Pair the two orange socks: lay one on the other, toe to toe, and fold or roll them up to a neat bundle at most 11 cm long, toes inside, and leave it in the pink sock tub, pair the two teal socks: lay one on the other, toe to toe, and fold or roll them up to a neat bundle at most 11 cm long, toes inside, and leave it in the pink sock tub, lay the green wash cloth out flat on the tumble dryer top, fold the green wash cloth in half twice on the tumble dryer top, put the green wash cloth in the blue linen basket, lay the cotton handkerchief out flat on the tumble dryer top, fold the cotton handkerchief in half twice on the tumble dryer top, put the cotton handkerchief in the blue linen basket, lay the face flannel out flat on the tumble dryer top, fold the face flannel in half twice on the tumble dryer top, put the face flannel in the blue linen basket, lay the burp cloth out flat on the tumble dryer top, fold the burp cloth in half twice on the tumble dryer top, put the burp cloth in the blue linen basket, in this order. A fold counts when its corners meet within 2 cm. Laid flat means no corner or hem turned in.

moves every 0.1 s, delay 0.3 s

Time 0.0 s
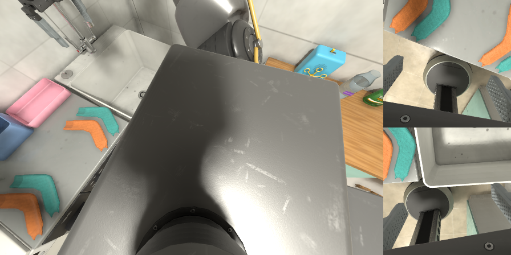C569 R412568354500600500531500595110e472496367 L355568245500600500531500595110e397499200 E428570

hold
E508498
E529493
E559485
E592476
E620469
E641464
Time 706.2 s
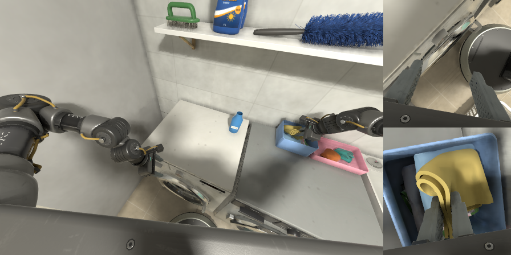C549 R657651366504589545537457582012e647558281 L465647311536593511513507401063e382565318 E505550

hold
hold
R500500498
hold
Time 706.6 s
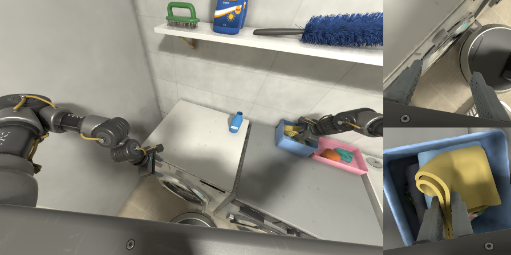C549 R657653365503590543539459583012e646559282 L465647311536593511513507401063e382565318 E505550

R499501497501500500500
R498502496
R499502495502500500500
R499502495502500499500
R499502496
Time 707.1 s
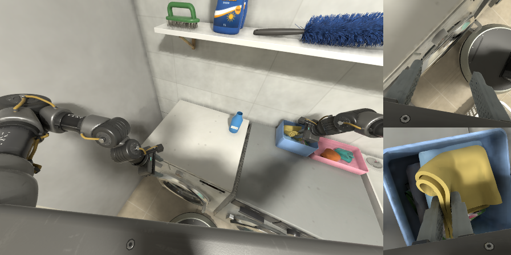C549 R657653365503590543539459583012e646559281 L465647311536593511513507401063e382565318 E505550

R499501497
hold
hold
R500500500
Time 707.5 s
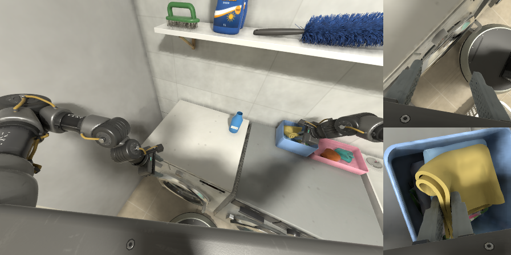C549 R656654363504589545538456582012e648560278 L465647311536593511513507401063e382565318 E505550

hold
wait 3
R500500500501500500514
R500500500501500500510
hold
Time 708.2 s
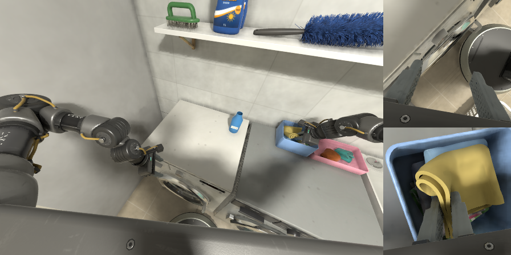C549 R656655363504589545538457582012e648560278 L465647311536593511513507401063e382565318 E505550

hold
hold
hold
R500500500500500500508
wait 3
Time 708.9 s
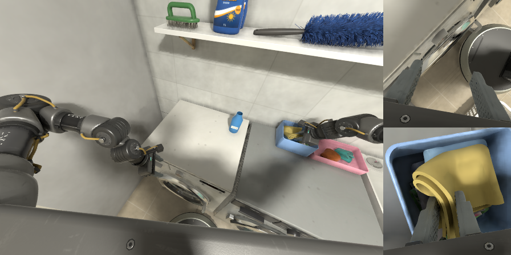C549 R656655363504589546538456581022e648560277 L465647311536593511513507401063e382565318 E505550

hold
hold
hold
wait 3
R500499500
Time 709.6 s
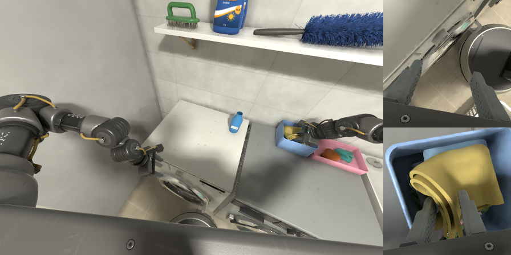C549 R656655363504589546538456581030e648560277 L465647311536593511513507401063e382565318 E505550

R500497499500500500505
R500495498500500500504
R499493496
R499491495
R499490494499500500500
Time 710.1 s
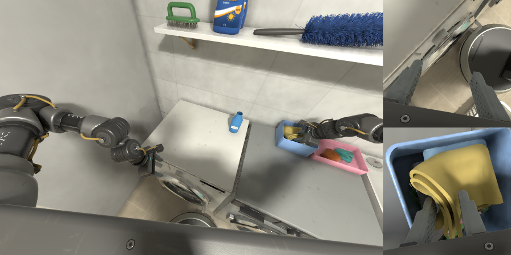C549 R656654362504589546538456581031e649560277 L465647311536593511513507401063e382565318 E505550

R498490493499500500503e503489496
R498491492499500501500e504492494
R498491492499500501505e504492494
R499491493e504495495
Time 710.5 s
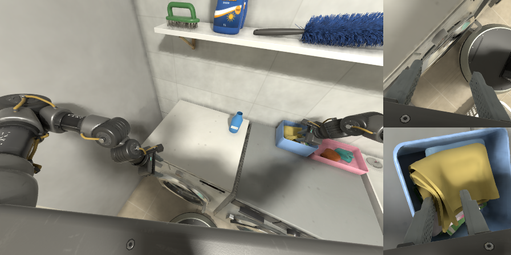C549 R656650360504589546538456582034e650558275 L465647311536593511513507401063e382565318 E505550

R498489495499500500500
R498489495498500501500
R499489496498500501500
R500489497498500501500
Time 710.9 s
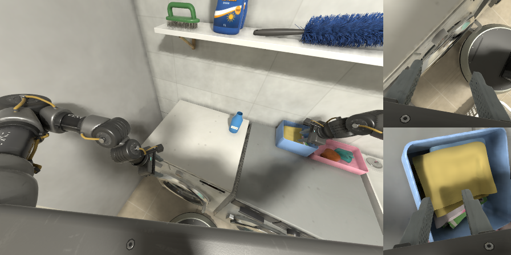C549 R655647357504589545539458582039e652554272 L465648311536593511513507401063e382566318 E505550

R499489497498500501503
R499490497
R499489497499500501500
R499491498
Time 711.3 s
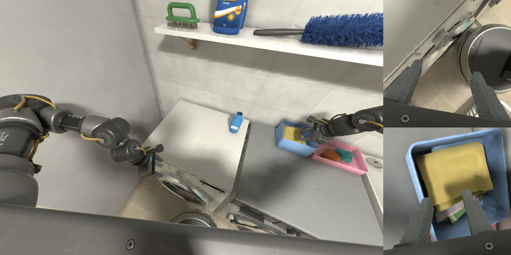C549 R655642356502591542539460583039e653552270 L465648311536593511513507401063e382566318 E505550

R499493499499500500500
hold
hold
hold
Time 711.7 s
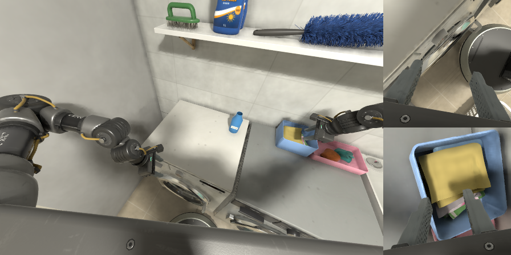C549 R655638355502591541539462584042e653550269 L465648311536593511513507401063e382566318 E505550

R502500499499500500505
R505500499
R509500499499500501500
R511500498498500501504
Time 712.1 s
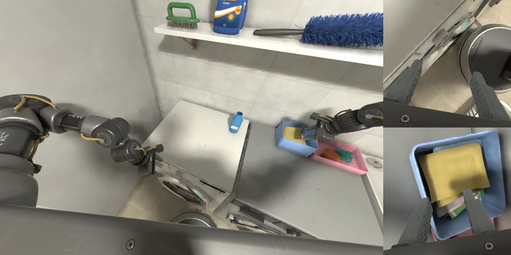C549 R655638355502592540539462584042e653550269 L465648311536593511513507401063e382566318 E505550

R514500498498500501500
R515499498498500501504
R515500497497500501500
R515500498497500501504
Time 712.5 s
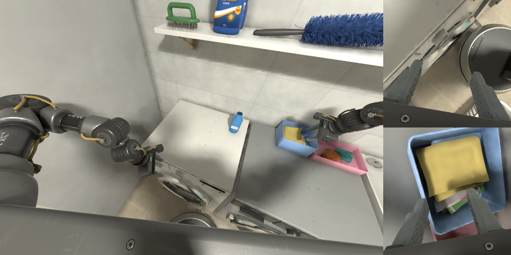C549 R658638354501592538540465585051e653550270 L465648311536593511513507401063e382566318 E505550

R515500498498500501500
R513500498498500501500
R510500498
R506499499499500500500
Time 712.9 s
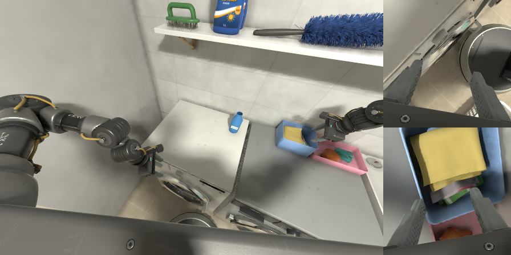C549 R665638353499594535540469586059e652550272 L465648311536593511513507401063e382566318 E505550

R503499499
R501499500500500500504
R500500500
hold
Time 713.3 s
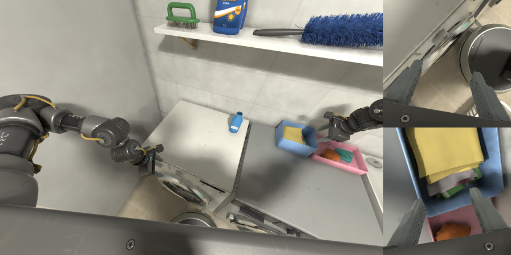C549 R669638353498594533540471587059e651550274 L465648311536593511513507401063e382566318 E505550

R500500500500500500497
hold
hold
hold
